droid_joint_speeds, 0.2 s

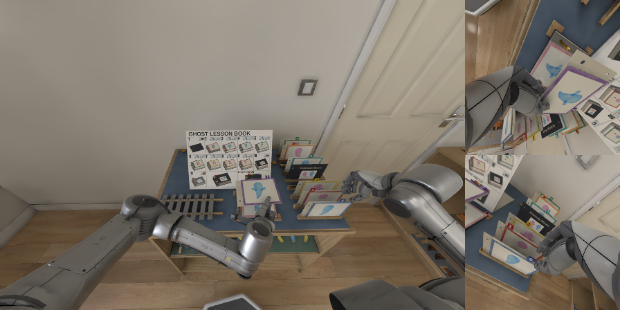R joints -27 52 26 142 46 -80 31, 373 -518 979, 0 1 -100, 98 -19 0, 18, tips 16 34 134, 25 67 136, 7 68 136, -11 69 131. L joints 58 7 -102 109 -5 -77 -80, 448 -234 913, 80 -60 1, 5 8 100, 0, tips 17 -42 134, 28 -57 135, 8 -59 135, -11 -47 60. Torso joints 769. Base. Head -12 41. Camera 135 -20 1476, 73 -15 -66, -20 -98 0

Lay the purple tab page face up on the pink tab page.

[0.00, -0.01, -0.02, -0.01, -0.02, 0.01, -0.01, 0.83, 0.000, 0.000, 0.000, 0.000, 0.000, 0.000, 0.000, 0.000, 0.000, 0.000, 0.000, 0.000, -0.02, 0.01, 0.00, -0.01, -0.01, 0.01, 0.02, 1.00, 0.000, 0.000, 0.000, 0.000, 0.000, 0.000, 0.000, 0.000, 0.000, 0.000, 0.000, 0.000, 0.000, 0.000, 0.000, 0.00, 0.00, 0.00]
